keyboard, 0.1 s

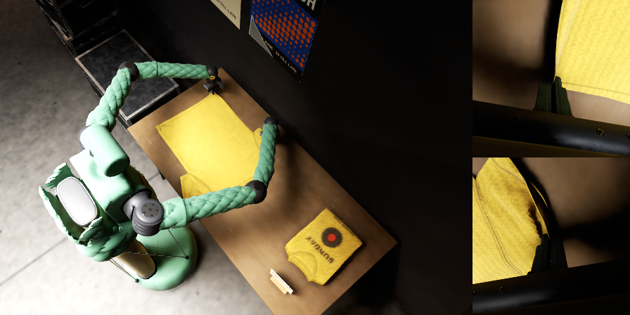R 144 2168 1180, -1 100 0, 95 1 33, 3. L -211 2153 1548, 0 100 0, -76 0 -65, 3. Base. Camera 2184, -3 90 44, 100 3 0

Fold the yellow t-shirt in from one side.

R> d1 r3 w1 q1 x1 L> r2 x2
